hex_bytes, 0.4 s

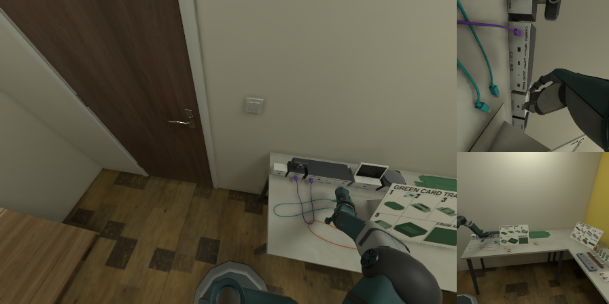R 600 773 277, 79 60 11, -3 -15 99, 7, tips 15 39 125, 21 81 126, 5 41 64. Base. Head 100 54. Camera 877, 0 81 59, 100 0 0

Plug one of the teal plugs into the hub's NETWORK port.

9CC7AF95A800800800ED9800800800800800800800800800800800800800800
